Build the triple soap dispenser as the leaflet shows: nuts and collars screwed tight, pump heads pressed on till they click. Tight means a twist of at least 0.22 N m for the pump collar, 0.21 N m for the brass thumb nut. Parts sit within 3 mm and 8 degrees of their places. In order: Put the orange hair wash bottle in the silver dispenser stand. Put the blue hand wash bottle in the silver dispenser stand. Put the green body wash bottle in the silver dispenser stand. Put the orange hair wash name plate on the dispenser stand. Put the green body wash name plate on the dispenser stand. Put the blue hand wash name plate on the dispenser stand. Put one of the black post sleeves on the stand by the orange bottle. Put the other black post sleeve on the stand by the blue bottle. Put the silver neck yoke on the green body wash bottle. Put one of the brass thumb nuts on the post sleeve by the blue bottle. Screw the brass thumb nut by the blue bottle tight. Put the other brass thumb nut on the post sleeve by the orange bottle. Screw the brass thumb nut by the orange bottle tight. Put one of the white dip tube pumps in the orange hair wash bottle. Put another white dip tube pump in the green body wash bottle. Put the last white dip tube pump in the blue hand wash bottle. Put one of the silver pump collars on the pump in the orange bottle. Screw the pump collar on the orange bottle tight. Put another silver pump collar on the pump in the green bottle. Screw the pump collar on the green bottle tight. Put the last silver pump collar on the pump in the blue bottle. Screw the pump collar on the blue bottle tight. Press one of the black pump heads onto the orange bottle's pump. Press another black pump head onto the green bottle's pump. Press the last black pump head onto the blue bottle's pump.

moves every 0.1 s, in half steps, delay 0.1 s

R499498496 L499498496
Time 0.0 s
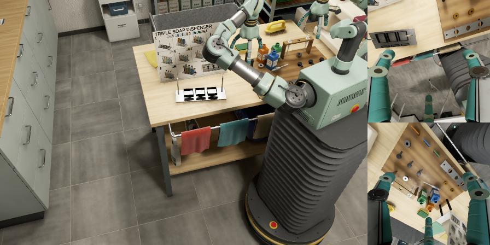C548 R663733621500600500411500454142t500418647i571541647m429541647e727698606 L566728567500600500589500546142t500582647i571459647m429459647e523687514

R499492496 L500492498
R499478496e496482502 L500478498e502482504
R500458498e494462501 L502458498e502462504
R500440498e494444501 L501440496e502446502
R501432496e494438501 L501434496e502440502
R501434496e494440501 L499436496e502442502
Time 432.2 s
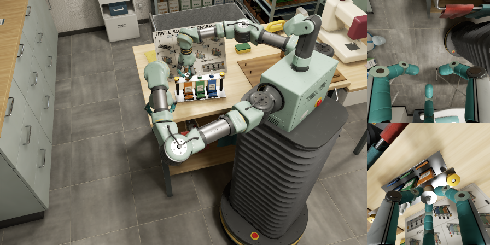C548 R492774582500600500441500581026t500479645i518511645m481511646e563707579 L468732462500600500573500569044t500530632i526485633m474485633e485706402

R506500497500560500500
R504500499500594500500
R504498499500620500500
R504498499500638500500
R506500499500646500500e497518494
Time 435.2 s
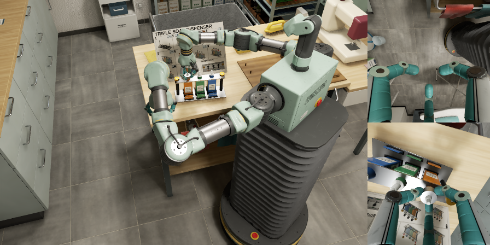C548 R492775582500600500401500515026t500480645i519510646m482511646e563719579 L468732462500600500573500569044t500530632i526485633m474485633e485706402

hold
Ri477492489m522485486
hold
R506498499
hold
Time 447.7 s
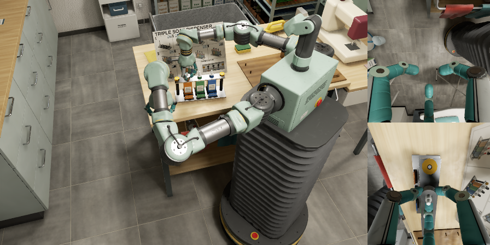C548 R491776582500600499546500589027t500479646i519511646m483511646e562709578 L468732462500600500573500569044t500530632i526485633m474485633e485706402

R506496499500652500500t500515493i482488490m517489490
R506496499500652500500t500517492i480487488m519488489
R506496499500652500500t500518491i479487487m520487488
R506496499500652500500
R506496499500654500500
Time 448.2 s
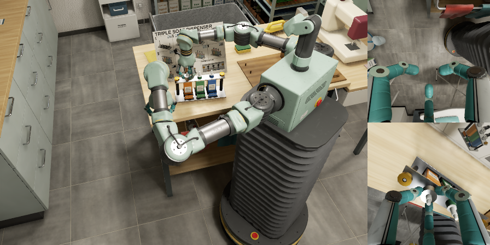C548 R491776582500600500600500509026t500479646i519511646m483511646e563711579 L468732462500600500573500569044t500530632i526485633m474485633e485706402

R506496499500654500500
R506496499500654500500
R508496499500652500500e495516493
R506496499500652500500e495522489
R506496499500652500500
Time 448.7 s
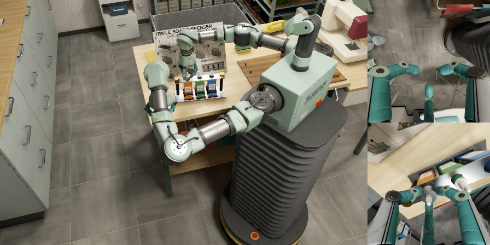C548 R491776582500600500559500419026t500479646i519511646m483510646e563712579 L468732462500600500573500569044t500530632i526485633m474485633e485706402

R506496501500654500500
R506496499500654500500
R506496499500654500500i479486487m519486488
R506496499500652500500
R506496499500652500500
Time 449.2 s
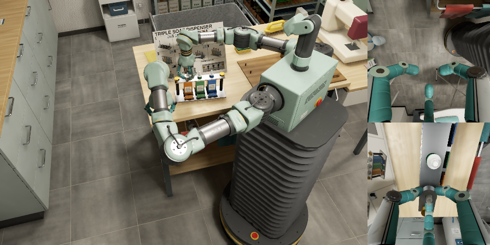C548 R491776582500600500461500408026t500479646i519511646m483510646e563716579 L468732462500600500573500569044t500530632i526485633m474485633e485706402

R506496497498652500500
R506496497500652500500t500513494i486489492m512490493
R506496499500650500500t500514493i484488490m514489491
R506496499500636500500t500516492i482486489m517487490
R508496499500616502500t500515493i483488490m515489491
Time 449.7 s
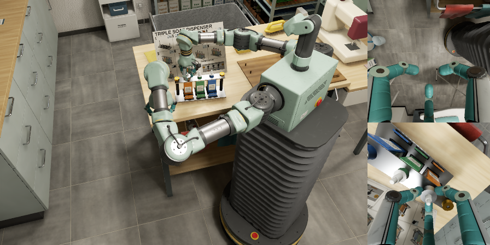C548 R491776582500600500401500486027t500478646i519510646m483510646e562718578 L468732462500600500573500569044t500530632i526485633m474485633e485706402

R508496497500580502500t500513494i486490492m512490493
Rt500514494i485489492m513489493
Rt500516493i483487490m515488491
Rt500518492i481486488m518487489
Rt500519491i480485487m519486488
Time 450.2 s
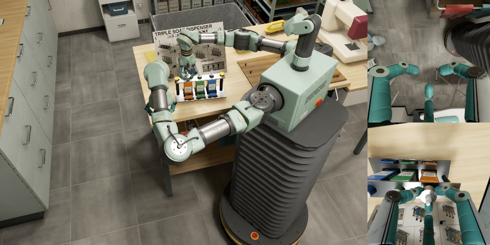C548 R491776582500600500407500538027t500478646i519510646m482510646e563719579 L468732462500600500573500569044t500530632i526485633m474485633e485706402

hold
Rt500514494i484489491m514489492
Rt500505498i494496498m505496498
R506496497500494500500t500499500i501500500m499500500
R506496497500472500500t500498500i502501500m498501500
R506498497500442500500t500497500i503501500m497501500
R504498498500410500500t500496500i504501500m497502500
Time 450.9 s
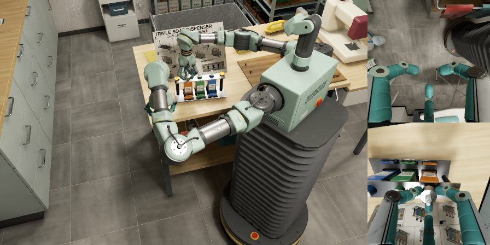C548 R491776582500600500406500535030t500477646i520512646m481511646e563719579 L468732462500600500573500569044t500530632i526485633m474485633e485706402

R504498499500384500500t500495500i505502500m494504500
R504498499500368500500t500496500m495503500
R506496499500362500500
R506496499500360500500
R504496501500358500500t500499500
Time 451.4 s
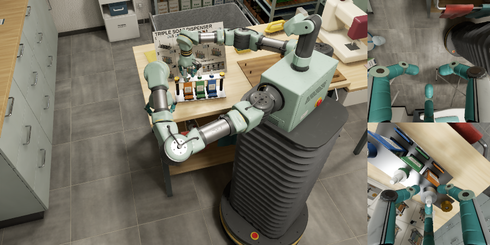C548 R491776582500600500407500463043t500471646i525514646m474515646e563717579 L468732462500600500573500569044t500530632i526485633m474485633e485706402

R504496501500358500500
R506496499500358500500
R506496499500358502500e496494497
R506496499500358502500
R506498499500358500500
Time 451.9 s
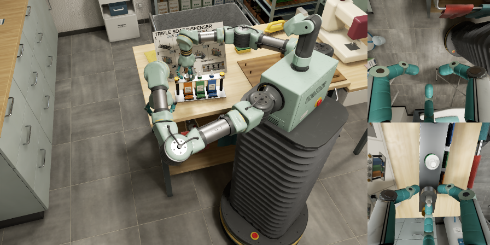C548 R491776582500600500477500403044t500470646i526514646m474515646e563714579 L468732462500600500573500569044t500530632i526485633m474485633e485706402

R504498499500358500500
R504496499500358500500
R504496499500358500500
R504496499500358502500
R506496497500358502500
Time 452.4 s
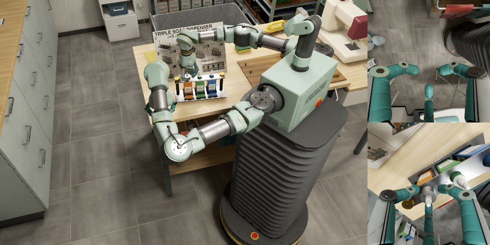C548 R491776582500600500566500425044t500470646i526514646m474515646e562712579 L468732462500600500573500569044t500530632i526485633m474485633e485706402

R506496499500358502500
R506496499500358500500
R504496499500358500500
R504496499500356500500
R504496499500356500500
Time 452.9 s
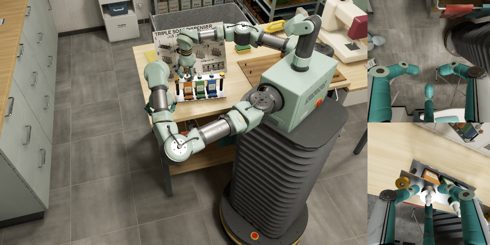C548 R491776582500600500599500511044t500470646i526514646m474515646e562710578 L468732462500600500573500569044t500530632i526485633m474485633e485706402

R506498499500358502500
R506498499500358502500e498504496
R506498499500360500500
R506498499500372500500
R506498499500392500500
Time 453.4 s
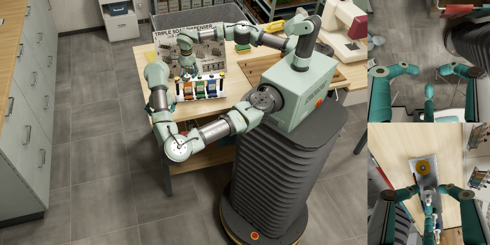C548 R491776582500600500548500588044t500470646i526514646m474515646e562709578 L468732462500600500573500569044t500530632i526485633m474485633e485706402

R504498499500426500500
R504498499
hold
hold
hold
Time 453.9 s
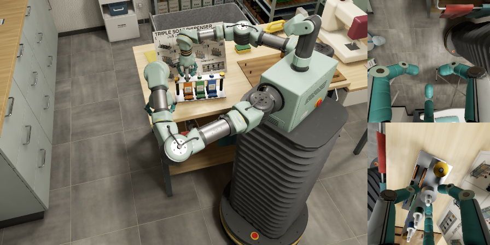C548 R491776582500600500500500600044t500470646i526514646m474515646e562709578 L468732462500600500573500569044t500530632i526485633m474485633e485706402

hold
Rt500503500i497499500m503498500
Rt500511500i490495500m510494500
R508498497500502502500t500511500
R508498497500506502500t500503499i496498499m504498499
R508498499500528502500t500508496i489493494m512494494
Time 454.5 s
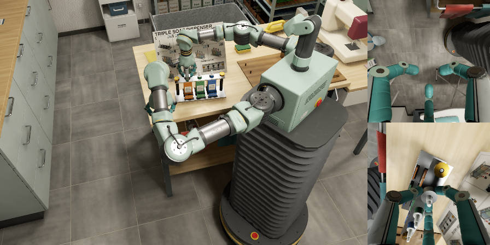C548 R491776582500600500500500600029t500478647i520511647m480511647e562709578 L468732462500600500573500569044t500530632i526485633m474485633e485706402

R506498499500554500500t500515492i480488488m521489488
R506498499500586500500t500519491i476487486m524486486
R506496499500608500500t500516493i479491489m519488489
R506496499500624500500t500512495i483494492m514489492
R506496499500632500500t500511495i482494492
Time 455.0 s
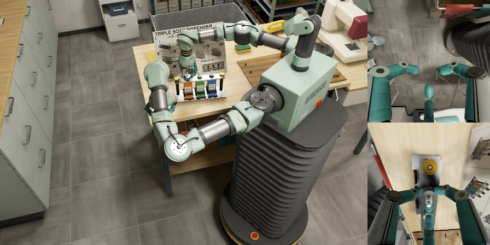C548 R491776582500600500545500589026t500479645i519509645m482511646e562709579 L468732462500600500573500569044t500530632i526485633m474485633e485706402

R506496499500634500500
R506496497500636500500i482494492
R506496499500636500500e497514494
R506496499500636500500
R506496499500636502500
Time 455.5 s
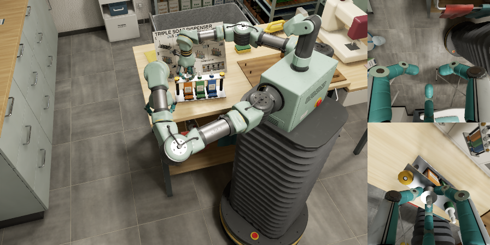C548 R491776582500600500598500520027t500479645i519509646m482511646e562710579 L468732462500600500573500569044t500530632i526485633m474485633e485706402

R506496499500636500500
R506496497500636500500
R506496497500636500500
R506496497500636500500i483495492m515489491
R506496497500636500500
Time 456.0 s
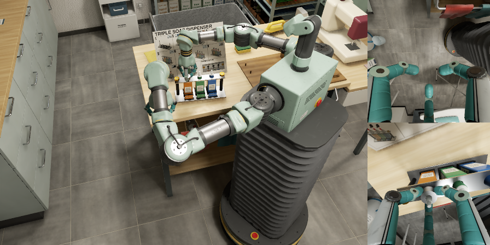C548 R491776582500600500576500435027t500479645i519509646m481511646e563712579 L468732462500600500573500569044t500530632i526485633m474485633e485706402

R506496497500636500500
R506496497500634502500e497518494
R506496497500620502500
R506496497498604502500t500513494i481494491m517488490
R506496497498590500500t500514494i480493490m518488489
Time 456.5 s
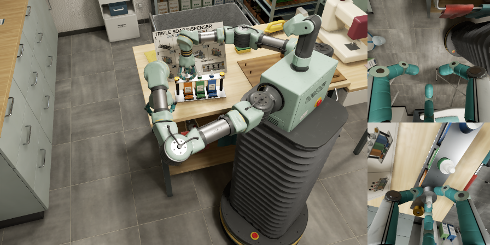C548 R491777582500600500498500400027t500479645i518510645m481510646e563714579 L468732462500600500573500569044t500530632i526485633m474485633e485706402

R506496497500580500500m519487489
R506496497500558500500
Rt500516492i477493488m521485487
Rt500517492i475493487m522484486
Rm521483486
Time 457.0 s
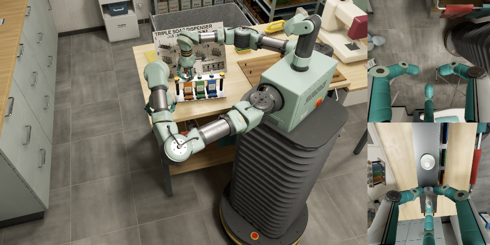C548 R491777582500600500457500410026t500479645i519508645m482511646e563716579 L468732462500600500573500569044t500530632i526485633m474485633e485706402

Ri475494487
hold
R506496499500504500500
R506496497500516500500i474495487m521482486
R506496497500528500500
R506496497500540500500
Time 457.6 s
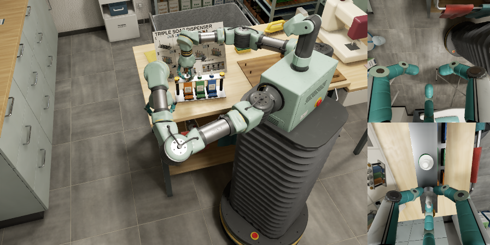C548 R492777582500600500453500412026t500480645i519508645m482512646e563716580 L468732462500600500573500569044t500530632i526485633m474485633e485706402

R506496499500542500500i474496487m520481486
R504496499500534500500
Ri473498487m520479485
hold
Ri472500487m519477485
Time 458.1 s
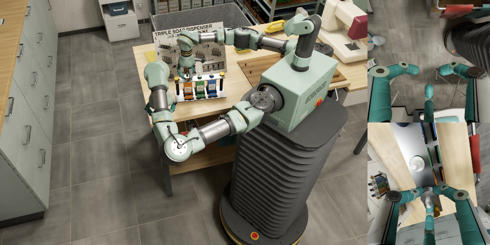C548 R491777582500600500436500423026t500480645i519507645m483513646e563716579 L468732462500600500573500569044t500530632i526485633m474485633e485706402

hold
hold
R506494499500518500500i472501487m518476485
R506494499500530500500
R506494499500530500500i471502487
hold
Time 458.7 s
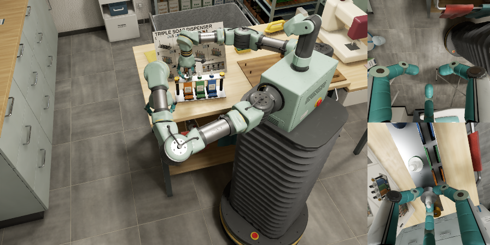C548 R491777582500600500431500427026t500480645i519507645m482513646e563716579 L468732462500600500573500569044t500530632i526485633m474485633e485706402

Ri471504487m517474485
hold
hold
Rt501516492i471505487m517473484
hold
Rt501516492m516472484
R506494501
R506492501
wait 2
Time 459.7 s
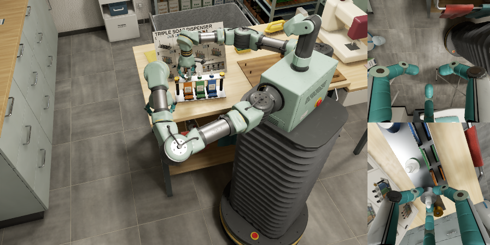C548 R492776582500600500426500432026t500480645i519507645m482513646e563717579 L468732462500600500573500569044t500530632i526485633m474485633e485706402

Rt500508497i485502495m510485493
Rt500499500i500499500m501500500
Rt500498500i501501500m499500500
Rt500497500i502502500m497500500
Rt500497500i502503500m497500500
Rt500492500i507507500m493502499
Rt500491501i508508501m491502500
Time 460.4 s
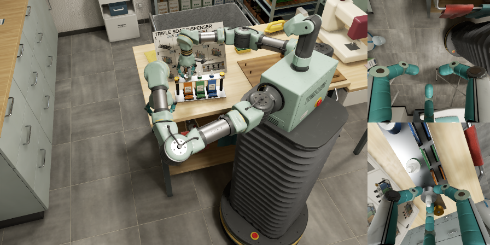C548 R492776582500600500425500434032t500477646i522508646m479515647e563716579 L468732462500600500573500569044t500530632i526485633m474485633e485706402

Rm493502500
Rt500496501
Ri501502500m499500500
hold
Rt500499500
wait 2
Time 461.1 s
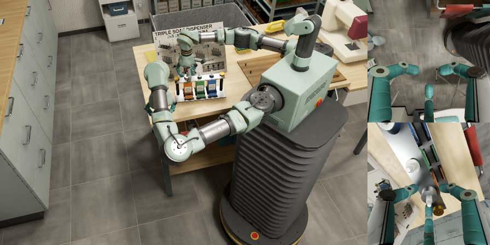C548 R492776582500600500425500434051t500467647i529516647m471517646e563716579 L468732462500600500573500569044t500530632i526485633m474485633e485706402

hold
hold
R504500498
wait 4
R506474501
R506450501
R506432501
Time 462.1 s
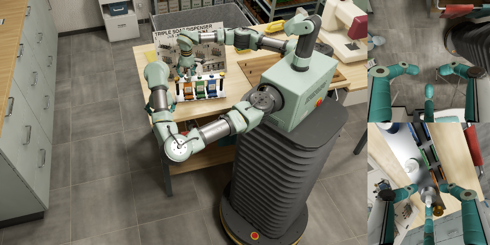C548 R492776582500600500425500434051t500467647i529516647m471517646e563716579 L468732462500600500573500569044t500530632i526485633m474485633e485706402

R508430499
R520442501500498500500
R535458504500496500500
R545474508498492500500
R554484511498490500500
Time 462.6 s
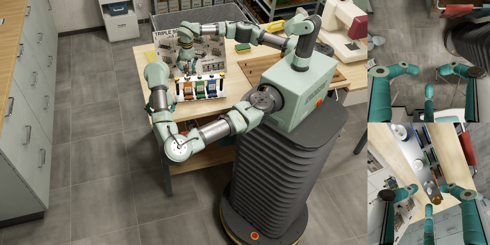C548 R493765582500600501426500433051t500467647i529516647m471517646e565709582 L468732462500600500573500569044t500530632i526485633m474485633e485706402

R571488517498486500500
R591492521500480500500
R616494525500476500500e596512591
R637496527500472500500
R647496530500470500500
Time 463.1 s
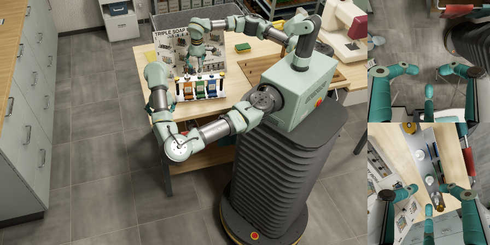C548 R507763586499600500433500426051t500467647i529516647m471517646e578709596 L468732462500600500573500569044t500530632i526485633m474485633e485706402

R651496533500468500500
R653500531500468498500
R653506531500468498500
R653514529500468498500
R651518527498470498500
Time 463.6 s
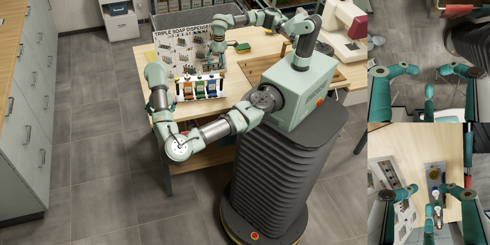C548 R536763592499600501450500413051t500467647i529516647m471517646e603710613 L468732462500600500573500569044t500530632i526485633m474485633e485706402

R648524523498470498500
R644528522500470498500
R642530526500468498500
R643530530500468498500
R645526534500470498500
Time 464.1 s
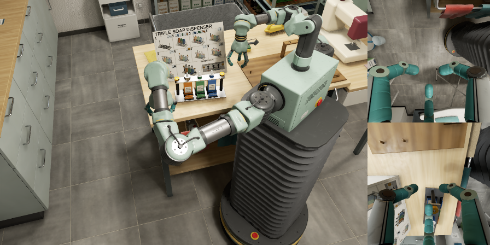C548 R564768597499600501469500405051t500467647i529516647m471517646e631713619 L468732462500600500573500569044t500530632i526485633m474485633e485706402

R647526534500470500500
R647528534500470500500
R647532532500468500500
R647532530500468500500
R651532527500470500500
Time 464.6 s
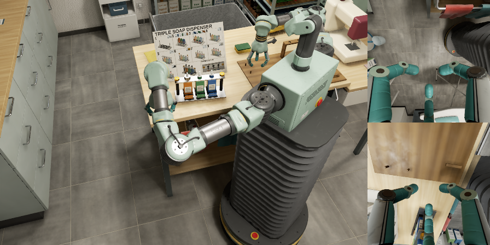C548 R592774604499600500490500401051t500467647i529516647m471517646e662714617 L468732462500600500573500569044t500530632i526485633m474485633e485706402

R652528525500470498500
R654526523500470498500
R652524523500468500500
R650524525500470500500
R647524530500470500500
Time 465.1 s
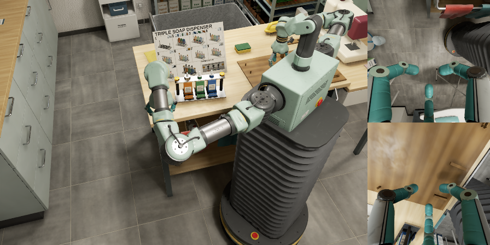C548 R621780609499600500511500401051t500467647i529516647m471517646e692713603 L468732462500600500573500569044t500530632i526485633m474485633e485706402

R647524534502470500500
R645526532502468500500e587486408
R647528532502468500500e573486410
R649528527500468500500e563486413
R651528527500468498500e551484423
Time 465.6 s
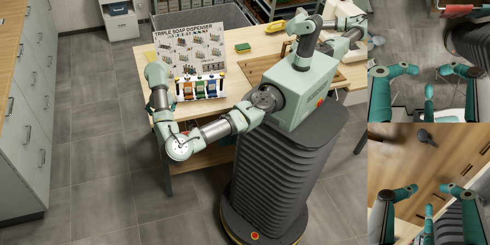C548 R650785616499600500531500405051t500467647i529516647m471517646e711710584 L468732462500600500573500569044t500530632i526485633m474485633e485706402

R651526527502470498500e543482430
R649524529502470500500e534484437
R647524528502470500500e528486448
R643524528502468500500e519492461
R641526530502468500500e511494476
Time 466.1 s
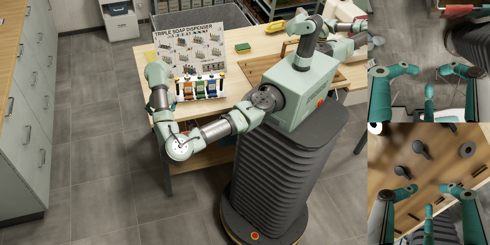C548 R679791621499600500550500414051t500467647i529516647m471517646e720707570 L468732462500600500573500569044t500530632i526485633m474485633e485706402

R635528529500470500500e506500487
R614528526500476500500
R587524519502482498500
R554516511502488498500
hold
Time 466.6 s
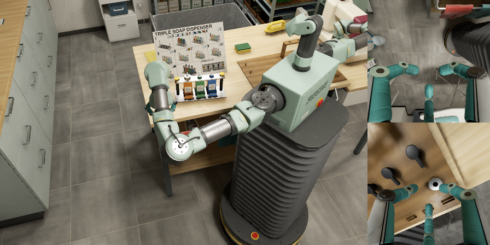C548 R703797627499600499565500424051t500467647i529516647m471517646e722707567 L468732462500600500573500569044t500530632i526485633m474485633e484706402

hold
hold
hold
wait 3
R498498498
hold
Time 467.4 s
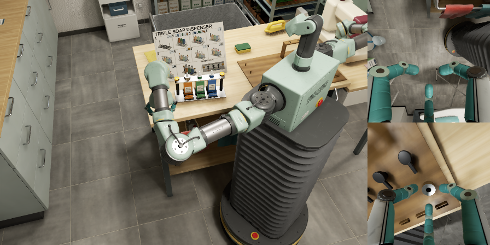C548 R706798628500600500567500426051t500467647i529516647m471517646e722707567 L468732462500600500573500569044t500530632i526485633m474485633e484706402

hold
R498498498
hold
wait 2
R504510498
R504524498
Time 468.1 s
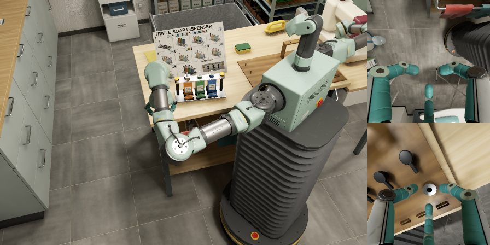C548 R706798628500600500567500426051t500467647i529516647m471517646e722707567 L468732462500600500573500569044t500530632i526485633m474485633e484706402

R503534496
R503536496
R504526498
hold
hold
